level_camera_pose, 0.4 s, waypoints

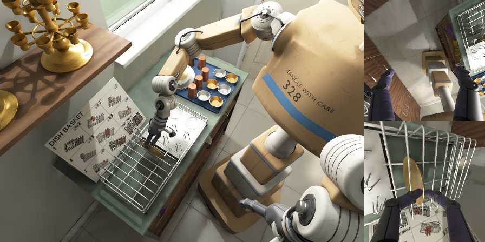R -135 853 399, -33 87 -36, -49 -49 -72, 3, tips 0 -12 144, 0 8 144. L 188 510 29, 0 100 0, -55 0 84, 126, tips 0 75 146, 0 -74 147. Base. Camera 1848, 1 85 53, 100 -1 0
R466713350467587464451451428003t500500500i500500500 L547628257500600500445500584126t500500500i500500500 B500500500

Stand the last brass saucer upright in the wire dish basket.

R469699355468588465452453426013t500496501i500507502
